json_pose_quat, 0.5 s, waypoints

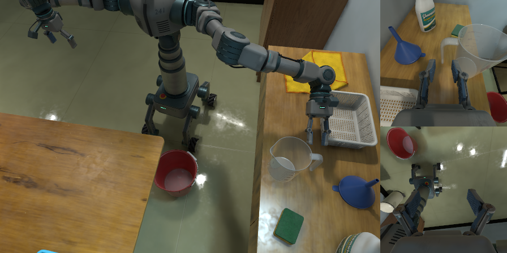R 394 -279 1026, 0 0 -100, 0 -100 0, 96. L 472 783 952, 86 21 -47, 24 -97 0, 36. Base. Camera 965 563 1712, -46 -23 -86, -36 93 -6
{"right": {"position": [0.394, -0.279, 1.026], "rotation": [0.001, -1.000, 0.000, 0.002], "gripper": 0.096}, "left": {"position": [0.472, 0.783, 0.952], "rotation": [0.063, -0.850, -0.104, -0.512], "gripper": 0.036}, "base": [0.000, 0.000, 0.000]}

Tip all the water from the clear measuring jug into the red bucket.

{"left": {"position": [0.441, 0.777, 0.968], "rotation": [0.061, -0.851, -0.102, -0.511]}}
